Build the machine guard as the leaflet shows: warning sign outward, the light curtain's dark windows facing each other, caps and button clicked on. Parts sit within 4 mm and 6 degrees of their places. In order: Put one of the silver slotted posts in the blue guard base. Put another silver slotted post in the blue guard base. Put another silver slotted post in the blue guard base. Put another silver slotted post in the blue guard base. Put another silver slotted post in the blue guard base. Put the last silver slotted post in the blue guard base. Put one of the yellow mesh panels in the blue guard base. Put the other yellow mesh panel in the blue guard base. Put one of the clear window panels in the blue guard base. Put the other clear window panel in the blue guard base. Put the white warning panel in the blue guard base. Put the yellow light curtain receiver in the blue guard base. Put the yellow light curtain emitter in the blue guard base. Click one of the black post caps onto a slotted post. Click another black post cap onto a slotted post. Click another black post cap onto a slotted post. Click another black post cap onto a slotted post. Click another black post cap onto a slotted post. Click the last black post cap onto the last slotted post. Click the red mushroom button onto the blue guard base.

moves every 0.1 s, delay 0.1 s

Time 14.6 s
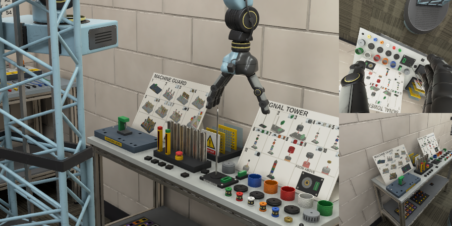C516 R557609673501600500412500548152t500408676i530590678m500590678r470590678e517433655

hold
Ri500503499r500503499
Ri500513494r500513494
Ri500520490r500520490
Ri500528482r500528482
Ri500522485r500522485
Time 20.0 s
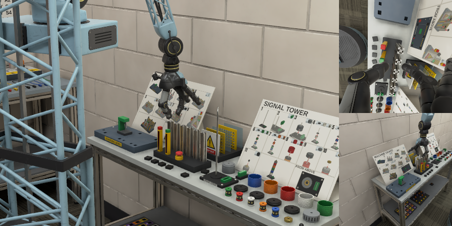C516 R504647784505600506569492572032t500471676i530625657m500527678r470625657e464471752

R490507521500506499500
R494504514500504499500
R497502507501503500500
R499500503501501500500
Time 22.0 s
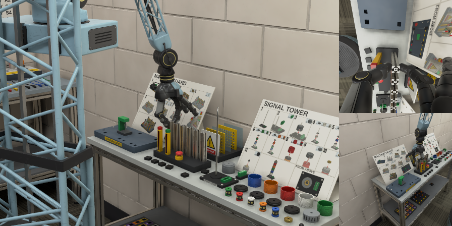C516 R501660791508600506576490564013t500481675i530617663m500517677r470617663e457486759

R500488500i500492506r500492506e494492500
R500481500i500492505r500492505e493484498
R500477501t500518492i500492505r500492505
R497478504i500492505r500492505
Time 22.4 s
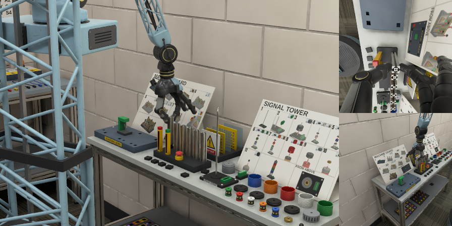C516 R501654791508599507576490564013t500481675i530608669m500517677r470608669e455482758

R493480510i500492505r500492505
R486484518i500492504r500492504
R480486528
R472489539
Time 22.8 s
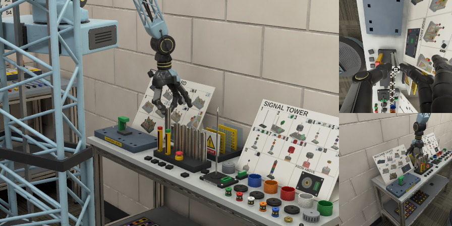C516 R497646797507600507576490564013t500481675i530599675m500517677r470599675e449476758

R466490548i500497501m500471486r500497501
R463492552499499500500
R463494552e457522509
R464496551e460524507
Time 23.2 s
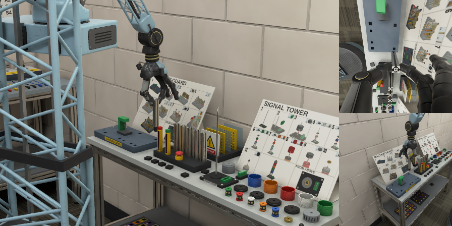C516 R481642819507600505576491565013t500481675i530595676m500517677r470595676e426483763

R464496551e465526506
R463497552501500500500
R463499552
R464501551
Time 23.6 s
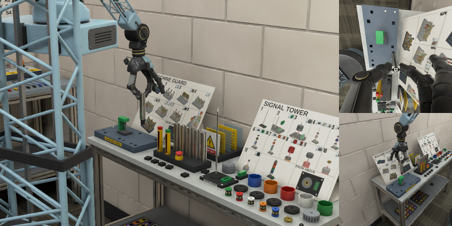C516 R468641838507600505576491565013t500481675i530595676m500517677r470595676e416492765

R465501549
R470502543
R476504534
R484505522
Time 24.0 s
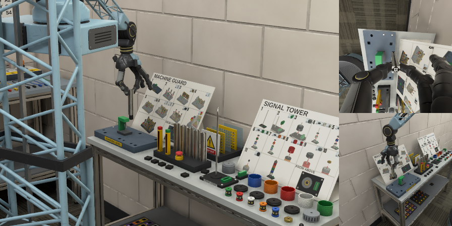C516 R454642858507600505576491565013t500481675i530595676m500517677r470595676e410506766

R491506513
R496507507
R499508502
R501505500
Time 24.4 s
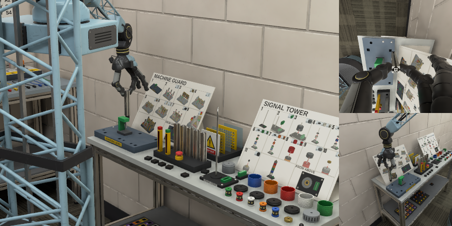C516 R450645863507600506576491565013t500481675i530595676m500517677r470595676e411515767

hold
hold
hold
R497505498e497503500
